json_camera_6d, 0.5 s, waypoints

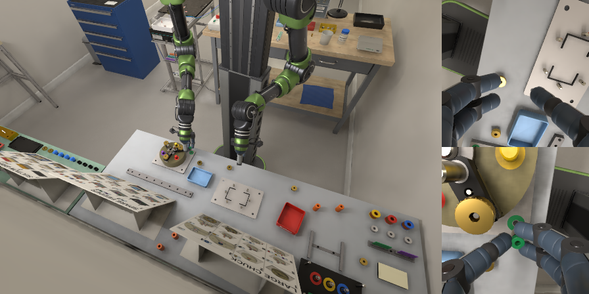R -164 3 1107, 5 57 82, 23 -81 54, 3, tips 0 -11 145, 12 7 146, -12 10 147. L 88 49 935, 5 57 82, -18 81 -56, 30, tips 0 24 145, 12 -23 146, -12 -22 147. Base. Camera 1808, -4 -58 -81
{"right": {"position": [-0.164, 0.003, 1.107], "rotation": [-0.971, -0.163, 0.174, 0.233, -0.805, 0.545], "gripper": 0.003, "thumb": [0.000, -0.011, 0.145], "index": [0.012, 0.007, 0.146], "middle": [-0.012, 0.010, 0.147]}, "left": {"position": [0.088, 0.049, 0.935], "rotation": [0.983, 0.116, -0.142, -0.176, 0.812, -0.557], "gripper": 0.030, "thumb": [0.000, 0.024, 0.145], "index": [0.012, -0.023, 0.146], "middle": [-0.012, -0.022, 0.147]}, "base": [0.000, 0.000, 0.000]}

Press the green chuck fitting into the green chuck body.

{"right": {"position": [-0.165, 0.007, 1.111], "rotation": [-0.971, -0.163, 0.175, 0.233, -0.805, 0.546], "gripper": 0.000, "thumb": [0.000, -0.009, 0.144], "index": [0.012, 0.007, 0.146], "middle": [-0.012, 0.006, 0.145]}, "left": {"position": [0.089, 0.050, 0.935], "rotation": [0.983, 0.116, -0.142, -0.176, 0.812, -0.556], "gripper": 0.030, "thumb": [0.000, 0.024, 0.145], "index": [0.012, -0.023, 0.146], "middle": [-0.012, -0.023, 0.147]}, "base": [0.000, 0.000, 0.000]}
